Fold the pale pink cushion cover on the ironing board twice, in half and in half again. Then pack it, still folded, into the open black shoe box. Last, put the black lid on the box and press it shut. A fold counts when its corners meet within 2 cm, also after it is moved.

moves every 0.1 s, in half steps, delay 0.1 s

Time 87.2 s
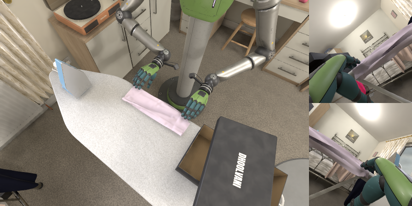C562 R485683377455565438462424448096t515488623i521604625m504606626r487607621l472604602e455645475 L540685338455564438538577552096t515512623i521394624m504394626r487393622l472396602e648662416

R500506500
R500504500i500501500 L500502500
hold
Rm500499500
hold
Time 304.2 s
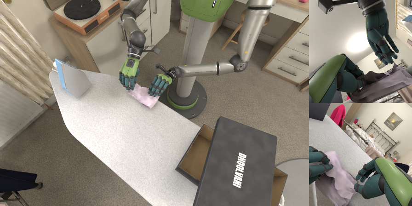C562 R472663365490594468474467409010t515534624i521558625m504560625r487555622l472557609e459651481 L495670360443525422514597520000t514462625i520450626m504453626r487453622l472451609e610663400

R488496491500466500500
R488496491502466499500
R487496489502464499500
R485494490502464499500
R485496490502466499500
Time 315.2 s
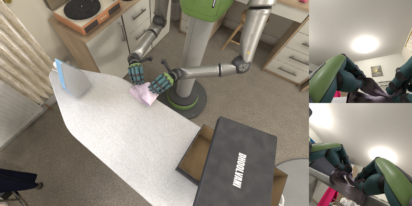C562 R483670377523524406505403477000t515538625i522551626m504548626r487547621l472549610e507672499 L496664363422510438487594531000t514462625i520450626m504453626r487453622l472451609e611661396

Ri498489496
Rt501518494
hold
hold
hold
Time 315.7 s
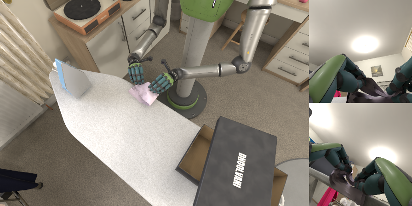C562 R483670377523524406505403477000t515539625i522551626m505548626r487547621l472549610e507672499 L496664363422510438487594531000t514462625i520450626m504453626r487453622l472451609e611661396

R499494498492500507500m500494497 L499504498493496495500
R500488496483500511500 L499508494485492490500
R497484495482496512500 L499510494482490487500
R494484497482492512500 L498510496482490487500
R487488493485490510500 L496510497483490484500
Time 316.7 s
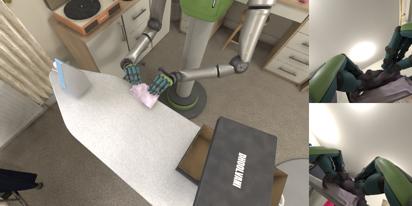C562 R479666374531510406518402495000t515539625i522551626m504548626r487547621l472549610e498671487 L495667361433509426503600509000t514462625i520450626m504453626r487453622l472451609e609661396

L497502499497494495500
R497500499
hold
hold
hold
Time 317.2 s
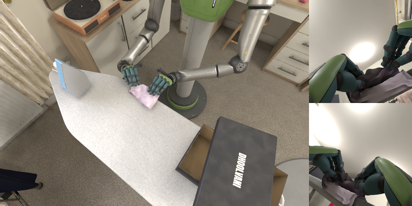C562 R477666372537510408518402496000t515539625i522551626m504548626r487547621l472549610e495670484 L495668360437509423508600505000t514462625i520450626m504453626r487453622l472451609e608662396

R499500503505502497500 L502498499507498501500
R498500508511508494500 L504498498513496500500
R497498511512512493500 L504500500513494500500
R499498510511512494500 L504502500513492500500
R498500505507508496500
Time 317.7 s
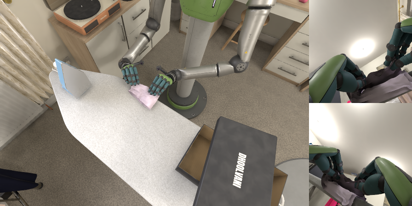C562 R477666373533514407515402491000t515539625i522551626m504548626r487547621l472549610e497670489 L495668360439514422508599512000t514462625i520450626m504453626r487453622l472451609e609663398

L503500501503498501500
hold
hold
hold
R500500496 L498502501504500498500
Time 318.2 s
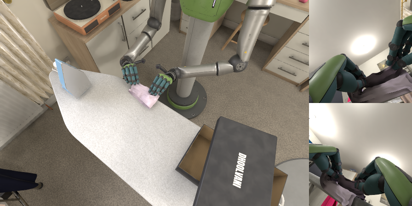C562 R477666374529517406512402486000t515539625i522551626m504548626r487547621l472549610e499671491 L496668360441518421507598517000t514462625i520450626m504453626r487453622l472451609e609663399

R501502493 L498504501506500494500
R501502493 L499504503504500491500
R502502495 L501506502503500489500
L499504503501500493500
hold
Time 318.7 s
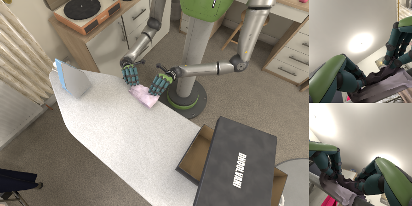C562 R477667372529517406512402486000t515539625i522551626m504548626r487547621l472549610e499671490 L496670361442524422513597520000t514462625i520450626m504453626r487453622l472451609e610664400

hold
hold
L500496500
L500492500t502488495i500506497m500500498r500497500l499496500
Lt501498498i501496500m500491500r500494499l499491500
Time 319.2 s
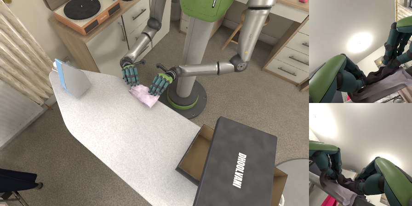C562 R477667372529517406512402486000t515539625i522551626m504548626r487547621l472549610e499671490 L496670361442524422514597520000t514462625i520450626m504453626r487453622l472451609e611664400

Lt501506499i500495498m500487500r500489500l499485501
R499500498 Lt501508500i500488500m500489500r501492500l500490500
Lm500492500r500492500l500494500
Li501493501r500494500l501497499
Lt500501500
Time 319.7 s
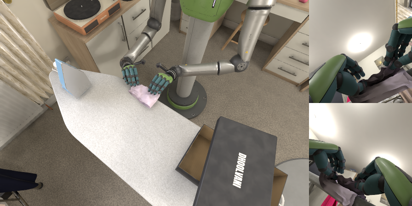C562 R477667372529517406513402486000t515539625i522551626m504548626r487547621l472549610e499671489 L496669361443524422514597520014t515468624i521439625m504440625r488442621l472438609e611664400

L501500502
L507500508i500501500
L513500516
L516502521
L518504525
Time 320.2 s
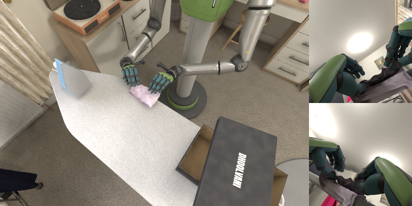C562 R477667372529517406512402486000t515539625i522551626m504548626r487547621l472549610e499671489 L496669362442524422514597520017t515469624i521438625m504438625r488437622l472435609e612664400

L521502527t500499500
L520502525
L511500517
hold
L500500500
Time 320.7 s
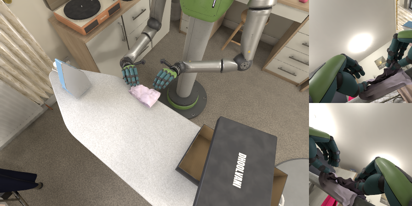C562 R477667372529517406513402486000t515539625i522551626m504548626r487547621l472549610e499671489 L501669369442524422514597520015t515468624i521438625m504438625r488437622l472435609e617665403

hold
L499496498504502498500
L499478494511508492500
L497460490518516483500
L492450486521522480500
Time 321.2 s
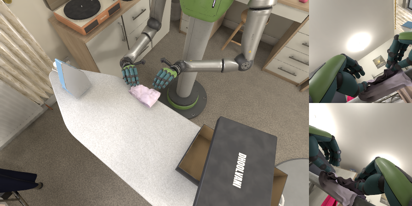C562 R477667372529517406512402486000t515539625i522551626m504548626r487547621l472549610e499671489 L501668369442527423516596522015t515468624i521438625m504438625r488437622l472435609e619665402

L485450485519522481500e523476458
L482464487516522480500e511472453
L480480488515524478500
L478490489513524477500
L476494490510524476500
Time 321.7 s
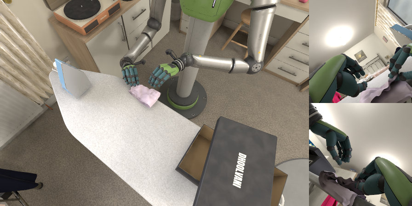C562 R477667372529517406513402486000t515539625i522551626m504548626r487547621l472549610e499671489 L497658365436552444541585533015t515468624i521438625m504438625r488437622l472435609e624658391

L474496489511526474500
L470496487511524474500
L467498486512524475500
L467498486512526475500
L467498486512526475500
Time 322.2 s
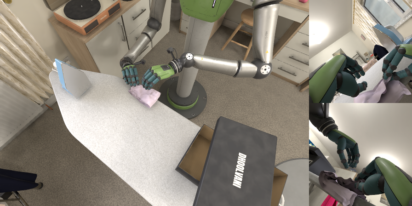C562 R477667372529517406512402486000t515539625i522551626m504548626r487547621l472549610e499671489 L490658362440571463565570529015t515468624i521438625m504438625r488437622l472435609e620644374

L467498486511524474500
L467498486511524474500
L468498488511524474500
L469500489512524475500e444374455
L470500491514524475500e434362465
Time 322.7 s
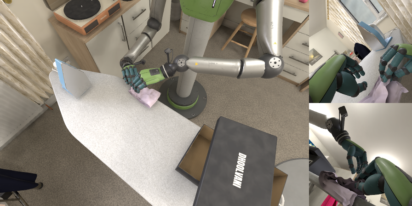C562 R477667372529517406513402486000t515539625i522551626m504548626r487547621l472549610e499671489 L482658359453586483585550517015t515468624i521438625m504438625r488437622l472435609e609618358

L476502493512524475500e426354481
L478504498510522476500e413346499
L473516496508512485500e415394514
L462532500503504494500
L464546513
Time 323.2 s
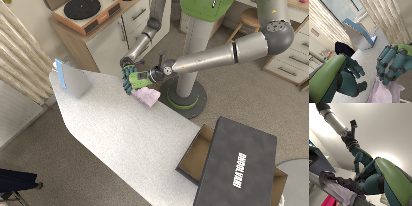C562 R477667372529517406512402486000t515539625i522551626m504548626r487547621l472549610e499671489 L475659357468595498595532503015t515468624i521438625m504437625r488437622l472435609e589583354

L469542519
L483528514
hold
hold
hold
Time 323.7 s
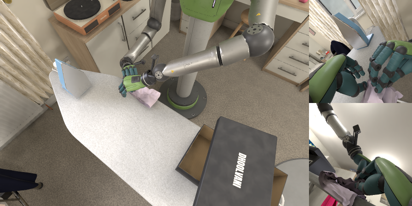C562 R477667372529517406512402486000t515539625i522551626m504548626r487547621l472549610e499671489 L468667360469595499595531503015t515468624i521438625m504437625r488437622l472435609e581589357

L500510500
L500520500
L500522500
L500520500
L500512500
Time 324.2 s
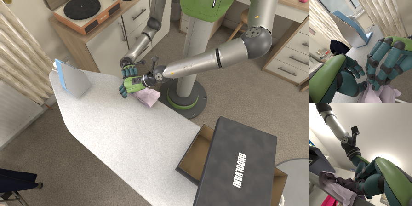C562 R477667372529517406513402486000t515539625i522551626m504548626r487547621l472549610e499671489 L468670360469595499595531503015t515468624i521438625m504437625r488437622l472435609e581592357

L500506500
Lt500502501
hold
hold
hold
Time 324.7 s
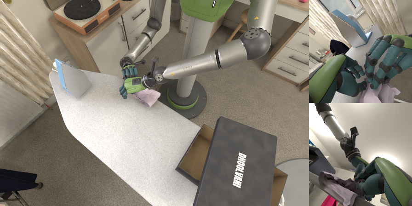C562 R477667372529517406513402486000t515539625i522551626m504548626r487547621l472549610e499671489 L468671360469595499595531503014t515467624i521438625m504437625r488437622l472435609e581593357

L500504500t500503501
hold
hold
hold
Lt500503500
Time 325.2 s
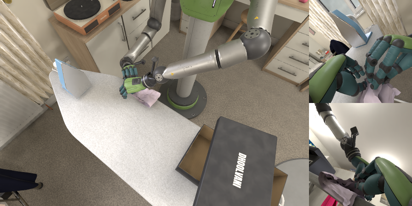C562 R477667372529517406513402486000t515539625i522551626m504548626r487547621l472549610e499671489 L468671360469595499595531503015t515468625i521438625m504437625r488437622l472435609e581593357

hold
hold
Lt500504501
hold
hold
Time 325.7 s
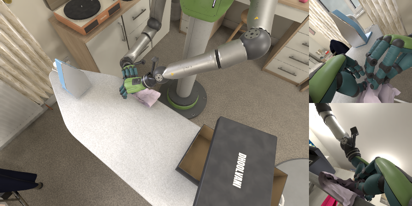C562 R477667372529517406513402486000t515539625i522551626m504548626r487547621l472549610e499671489 L468671360469595499595531503015t515468624i521438625m504437625r488437622l472435609e581593357

R504502503
R507504508
R507504510
R505502509
R507502508
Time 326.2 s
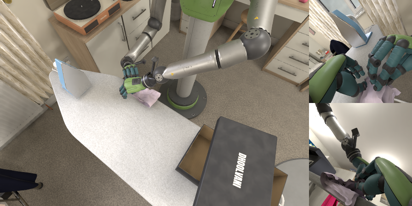C562 R478667373529517406512402486000t515539625i522551626m504548626r487547621l472549610e500671491 L468671360469595499595531503015t515468624i521438625m504437625r488437622l472435609e581593357

R507504508 Lt500504501
R507504508
R505504509
R507504510
R506502506
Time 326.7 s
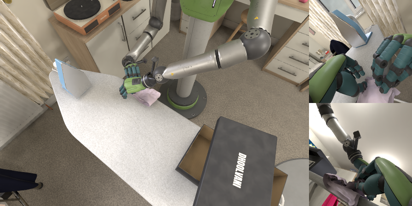C562 R479668375529517406513402486000t515539625i522551626m504548626r487547621l472549610e501671493 L468671360469595499595531503015t515468624i521438625m504437625r488437622l472435609e581593357

hold
Lt500504501
hold
hold
R502502504e495500507
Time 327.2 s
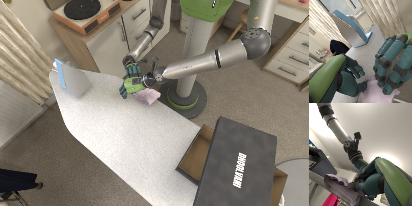C562 R480668376529517406513402486000t515539625i522551626m504548626r487547621l472549610e502672494 L468671360469595499595531503016t515468624i521438625m504437625r488437622l472435609e581593357

R504504507
R505504509
R505504509
R504504507
Lt499504501
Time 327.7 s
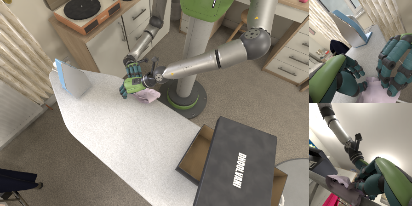C562 R481669378529517406513402486000t515539625i522551626m504548626r487547621l472549610e502672495 L468671360469595499595531503016t516469624i521438625m504437625r488437622l472435609e581593357

hold
hold
hold
hold
Lt499504500
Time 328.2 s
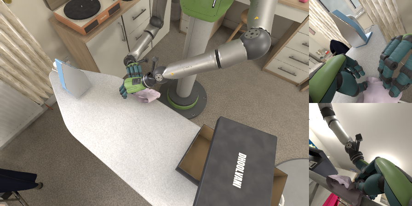C562 R481670378529517406513402486000t515539625i522551626m504548626r487547621l472549610e503672496 L468671360469595499595531503016t515469625i521438625m504437625r488437622l472435609e581593357

hold
hold
hold
hold
Lt498503501
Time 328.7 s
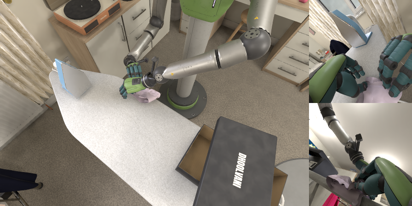C562 R481670378530517406513402486000t515539625i522551626m504548626r487547621l472549609e502672496 L468671360469595499595531503016t515469624i521438625m504437625r488437622l472435609e581593357

hold
hold
hold
hold
hold
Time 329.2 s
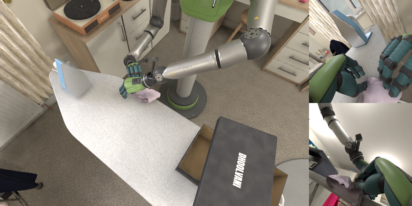C562 R481670378529517406513402486000t515539625i522551626m504548626r487547621l472549610e502672496 L468671360469595499595531503016t515469624i521438625m504437625r488437622l472435609e581593357

hold
hold
hold
hold
R496498497
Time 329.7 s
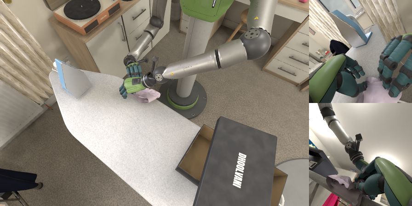C562 R481670378529517406513402486000t515539625i522551626m504548626r487547621l472549610e502672496 L468671360469595499595531503016t515469624i521438625m504437625r488437622l472435609e581593357

R494498494
R493498490
R493498490 L502500499t499503501
L502476499
L504448495500498500500t499506501i500496500m500497500r500497500l500497500
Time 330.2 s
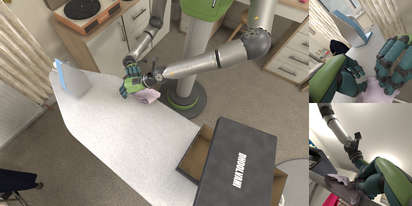C562 R480669377530517406513402486000t515539625i522551626m504548626r487547621l472549610e501671494 L468671360469595499595531503016t515469624i521438625m504437625r488437622l472435609e581593357

L517432486499494503500t500508500i500491500m500492500r500491500l500491500
L531434474497490506500t501512499i500486500m500487500r500487500l500488500
L546440459495482512500t501510499i500488500m500488500l500488500
L555446450493474517500r500493500
L565444440494468522500
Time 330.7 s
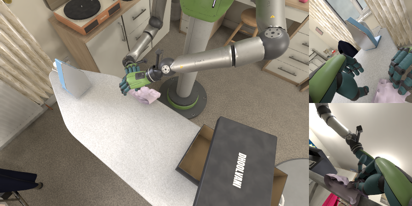C562 R480669376530517406512402486000t515539625i522551626m504548626r487547621l472549610e501671494 L474655355465594495593535510041t515482625i521425625m504426625r488425622l472423609e594591353

L571442437494468522500r500498500
L571444437493470520500e590540506
L570444440493470520500e580532509
L571444439493468520500e574530515
L570446440493468520500e568526516
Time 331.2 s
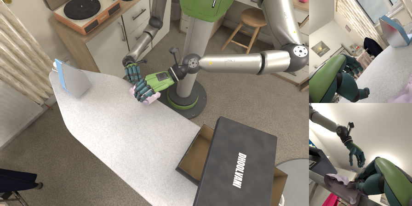C562 R480669376530517406512402486000t515539625i522551626m504548626r487547621l472549610e501671494 L492640338452585477579553532047t515484624i521423625m504422625r487422622l472420609e620606354

L573448442493470520500e564524518
L579452448491470521500e566522521
L591466462487472518500
L601478477483474516500
L605488489481476515500
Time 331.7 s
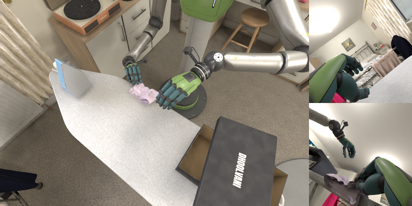C562 R480669376530517406512402486000t515539625i522551626m504548626r487547621l472549610e501671494 L513627323447572456556569546047t515484624i521423625m504422625r487422622l472420609e639612359

L607494492481476515500e585516547
L606494495483478514500e580504548
L606494495483478514500e578496547
L607496492483476514500e570488546
L607496492481476515500e565478545
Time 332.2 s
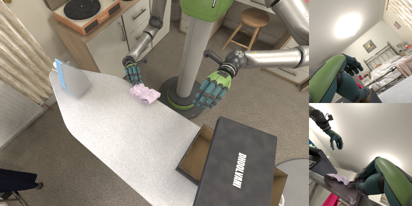C562 R480669376530517406513402486000t515539625i522551626m504548626r487547621l472549610e501671494 L540623320450558436538582544047t515484624i521423625m504422625r487422622l472420609e661615372

L605496493481476515500
L603498492483478514500
L594508488483480514500
L580522484483484511500
L568542479486490508500
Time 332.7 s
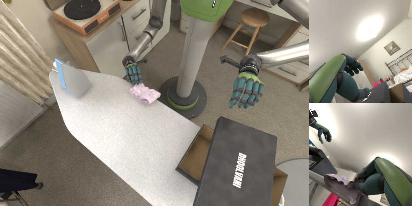C562 R480669376530517406513402486000t515539625i522551626m504548626r487547621l472549610e501671494 L571621317459537416516593533047t515484624i521423625m504422625r487422622l472420609e677608383

L559556475489496506500
L548558476491500505500
L535546481493500504500
L519528490495498503500
hold
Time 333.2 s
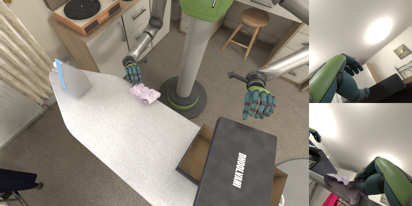C562 R480669376530517406513402486000t515539625i522551626m504548626r487547621l472549610e501671494 L585632312461526412510597524047t515484624i521423625m504422625r487422622l472420609e679608386

L500502500
hold
L500502500
L499508494
L500516487
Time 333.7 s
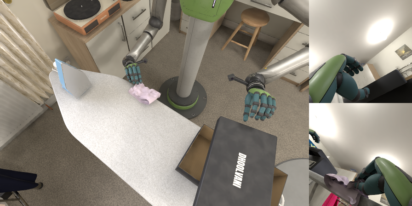C562 R480669376529517406513402486000t515539625i522551626m504548626r487547621l472549610e501671494 L587635311461524411509597522047t515484624i521423625m504422625r487422622l472420609e679609386

L496514480
L491508475
L488502474
L490500478e490504490
L495498487
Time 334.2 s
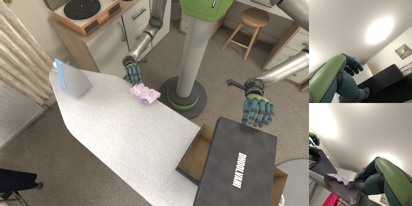C562 R480669376529517406513402486000t515539625i522551626m504548626r487547621l472549610e501671494 L585638306461524411509597523047t515484624i521423625m504422625r487422622l472420609e676613385

L498502496
L500514500
L500524500
L500528500
L498526501
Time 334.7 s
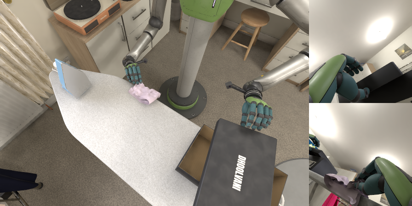C562 R480669376529517406512402486000t515539625i522551626m504548626r487547621l472549610e501671494 L584639304461524411509597523047t515484624i521423625m504422625r487422622l472420609e675614384

L500518500
hold
hold
Lt500497500i500503500m500503500r500503500l500504500
Lt500495500i500505500m500505500r500505500l500506500
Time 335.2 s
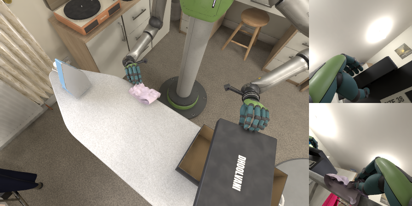C562 R480669376529517406513402486000t515539625i522551626m504548626r487547621l472549610e501671494 L584644304461524411509597522047t515484624i521423625m504422625r487422622l472420609e674617384

Lt500495500m500505500r500505500l500506500
Lt500496500i500505500m500505500r500505500l500506500
Lt500496500i500505500m500505500r500505500l500505500
Lt500496500i500505500m500501500r500505500l500505500
Lt500496500i500505500m500499500r500505500l500505500
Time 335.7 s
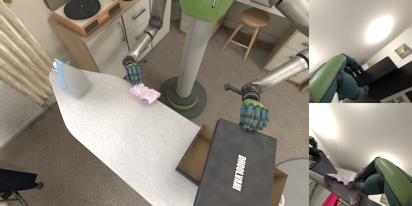C562 R480669376529517406513402486000t515539625i522551626m504548626r487547621l472549610e501671494 L584644304461524411509597522035t515479624i521429625m504429625r487429622l473429609e674617384

Lt500496500i499500500r500505500l500505500
Lt500496499i500502499m500502499r500501500l500503500
Lt501488497i500506498m500505499r500502499l500501500
Lt502480494i500512497m500508498r500504499l500501500
Lt502480494i499512497m500507498r500503499
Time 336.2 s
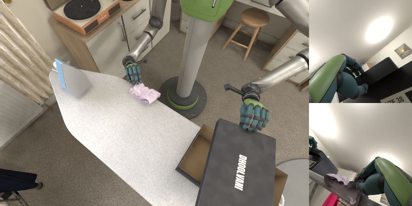C562 R480669376529517406513402486000t515539625i522551626m504548626r487547621l472549610e501671494 L584644304461524411509597523028t515474624i521432625m504429625r487433622l473434609e674617384

hold
Lt502479493i499511497m501505499r500503499l500501500
Li500511497l500502500
hold
Lt502478493i500512497m500505499
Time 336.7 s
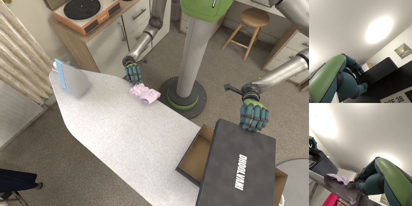C562 R480669376529517406513402486000t515539625i522551626m504548626r487547621l472549610e501671494 L584644304461525411509597523023t515472624i521435625m504434625r487434621l473436609e674617384

hold
hold
L500484500
L500470500
L500462500
